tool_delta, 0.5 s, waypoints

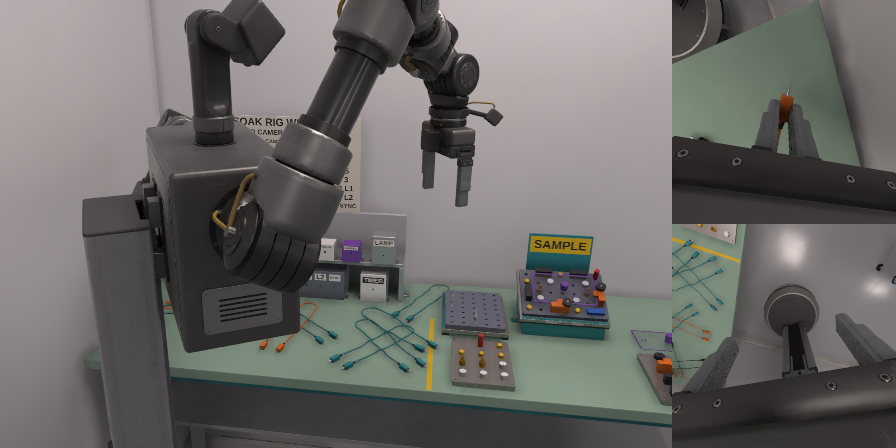R 197 325 1105, 0 100 0, 35 0 -94, 110. L -556 800 1530, -14 98 -15, -72 0 69, 12. Base. Camera 883, 0 33 94, 100 0 0

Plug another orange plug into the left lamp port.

R500500500 L448525455486500568488 B500500500
